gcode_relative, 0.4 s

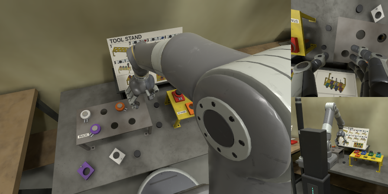R 588 66 241, -1 0 -100, -8 100 0, 65, tips 0 -45 176, 30 42 178, 0 42 178, -30 42 178. Base. Camera 222 151 839, 52 -14 -84, -27 -96 0

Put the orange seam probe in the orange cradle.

G91 G1 X23.7 Y82.8 Z-4.6 A-0.2 B-0.3 C1.4 S65.1
